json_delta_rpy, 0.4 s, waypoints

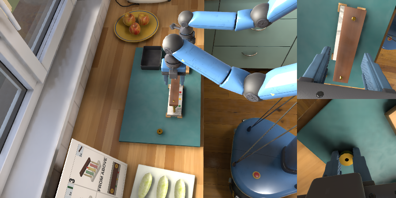R 613 -212 28, 0 0 -100, 33 94 0, 24. L 609 78 168, 0 0 -100, -99 -15 0, 56. Camera 457 696 1066, 23 -48 -85, -96 -26 -11

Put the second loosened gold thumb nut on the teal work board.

{"right": {"position": {"x": 0.0, "y": 0.1, "z": -5.0}, "rotation": {"roll": 0.0, "pitch": -0.1, "yaw": 0.0}, "grip": 0.00}, "left": {"position": {"x": -0.2, "y": 0.4, "z": -0.3}}}
